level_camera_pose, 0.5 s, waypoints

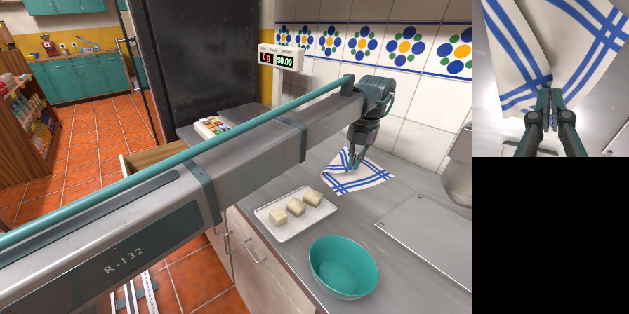R 342 420 565, 0 100 0, 79 0 -62, 2. Base. Camera 1335, -4 55 83, 100 7 0
R586605391500600500579500438002 B500500500

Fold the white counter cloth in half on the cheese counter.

R579603378500600500546500411003
